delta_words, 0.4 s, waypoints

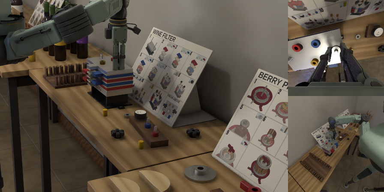R -85 486 1676, 0 100 0, 26 0 -96, 23. Base. Camera 655, 1 34 94, 100 -3 0

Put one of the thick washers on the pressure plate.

R up 1 tipaway 0 open 13 B500500500
